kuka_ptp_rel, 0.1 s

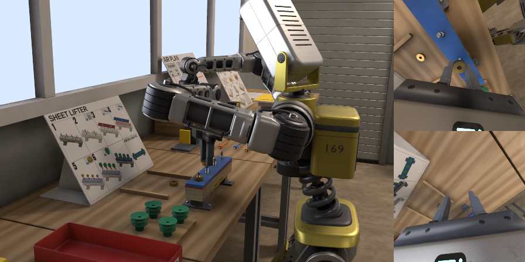R joints 132 56 -125 101 -68 88 78, 431 -299 181, 0 -1 -100, -65 -76 1, 43. L joints 103 8 -92 111 102 -85 142, 298 -41 125, 0 0 -100, -64 77 0, 29. Torso joints 380. Base. Camera -4 1193 526, 25 -94 -24, -96 -27 2

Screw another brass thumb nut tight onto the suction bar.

L: PTP_REL {A1 -0.20, A2 -0.02, A3 -0.22, A4 0.08, A5 -0.28, A6 0.18, A7 0.07}
L: GRIP(15.9)
